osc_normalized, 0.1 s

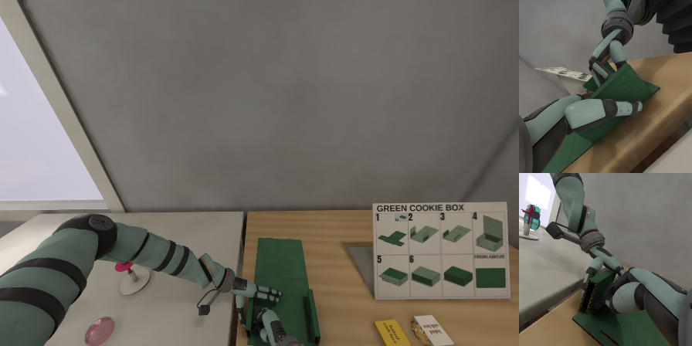R 372 56 779, 20 52 -83, 92 19 34, 0, tips 11 51 98, 17 33 101, 3 41 105. L 432 71 755, -3 -28 -96, -11 95 -28, 81, tips 71 -23 85, 22 -120 81, 4 -129 86. Base. Camera 161 12 1382, 87 11 -48, 12 -99 -2

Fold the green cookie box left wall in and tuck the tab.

[-0.002, -0.003, 0.003, 0.000, -0.007, 0.000, 1.00, 0.000, 0.000, 0.000, 0.000, 0.000, 0.000, 0.000, 0.000, 0.000, -0.003, -0.002, -0.022, 0.001, -0.006, 0.004, -1.00, 0.000, 0.000, 0.000, 0.000, 0.000, 0.000, 0.000, 0.000, 0.000, 0.000, 0.000, 0.000]
